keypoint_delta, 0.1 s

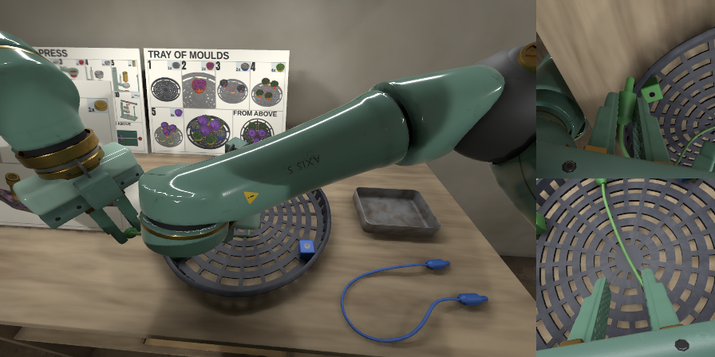R -59 313 255, 8 79 61, 99 0 -12, 32. L -217 272 186, 10 99 -7, 57 0 82, 16. Base. Head 5 42. Camera 386, 0 67 74, 100 0 0

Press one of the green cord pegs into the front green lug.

R503501539500499499500499499 L500500500491500488509500513 B500500500
